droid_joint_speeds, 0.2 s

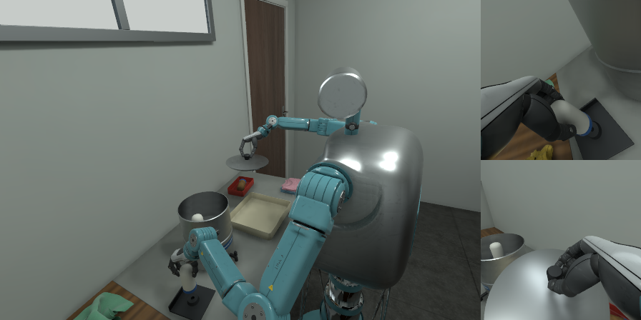R joints 78 50 -69 82 108 -50 9, 570 -177 371, -16 58 -80, 92 37 9, 22, tips 15 27 125, 21 67 125, 4 60 125. L joints 6 45 -8 111 22 -72 41, 453 394 154, 1 0 -100, -95 -32 -1, 42, tips 15 -17 124, 22 -74 126, 4 -74 125. Torso joints 398. Base. Camera -113 722 851, 58 -71 -41, -80 -60 -9

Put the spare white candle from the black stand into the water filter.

[0.00, 0.00, 0.00, 0.01, 0.00, 0.00, 0.00, 0.93, 0.000, 0.000, 0.000, 0.000, 0.000, 0.000, 0.000, 0.000, 0.000, 0.37, 0.23, 0.05, 0.27, 0.43, -0.36, -0.23, 0.72, 0.000, 0.000, 0.000, 0.000, 0.000, 0.000, 0.000, 0.000, 0.000, 0.002, 0.000, 0.000, 0.00]
